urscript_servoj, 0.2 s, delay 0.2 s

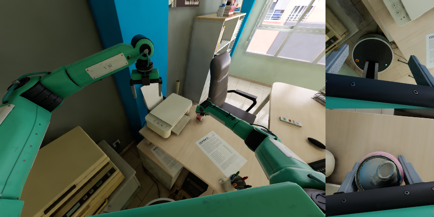R joints 49 38 -59 59 37 -57 54, 769 -448 67, 44 -23 -87, -47 -88 -1, 65. L joints 93 16 -76 90 -87 105 -105, 578 4 465, 0 0 -100, 0 -100 0, 110. Torso joints 730. Camera 139 -13 785, 72 -9 -69, -13 -99 0
servoj([0.8564, 0.6589, -1.0251, 1.0373, 0.6450, -0.9968, 0.9433]) # right
rq_move(103) # right
servoj([1.6295, 0.2862, -1.3197, 1.5745, -1.5142, 1.8379, -1.8386]) # left
rq_move(0) # left
set_torso([0.730])

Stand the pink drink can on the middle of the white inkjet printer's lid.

servoj([0.8830, 0.7083, -1.0257, 1.1344, 0.6697, -1.0570, 0.9434]) # right
rq_move(126) # right
servoj([1.6276, 0.2874, -1.3206, 1.5779, -1.5157, 1.8362, -1.8371]) # left
set_torso([0.731])
